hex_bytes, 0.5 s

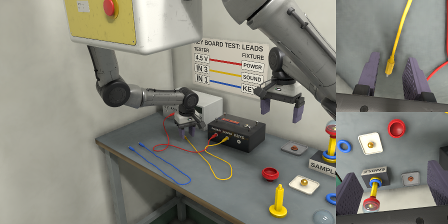R 324 405 892, 0 100 0, -69 0 72, 94. L 40 621 1217, -5 99 11, -92 0 -38, 36. Camera 655, -3 39 92, 100 7 0

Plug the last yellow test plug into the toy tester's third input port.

80080080080080080000082380B8DB802788806C48
